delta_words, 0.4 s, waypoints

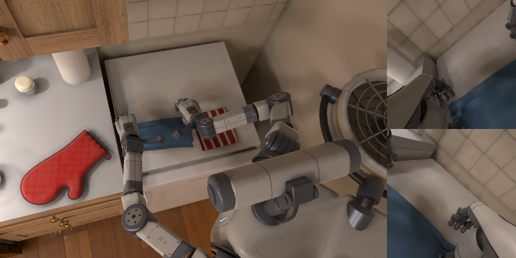R 120 1226 542, -8 99 15, -40 -17 90, 48, tips 15 15 124, 21 78 125, 4 78 125, -13 79 122, -28 81 109. L -76 1226 476, -5 98 18, 24 19 -95, 48, tips 15 -15 124, 21 -78 125, 4 -79 126, -13 -79 121, -28 -81 109. Camera 1252, 13 92 37, 99 -14 0

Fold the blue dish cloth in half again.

R away 1 tipaway 3 tipleft 1t500500500l500500500 L down 1 tipaway 2t500500500m500500500r500500500l500500500
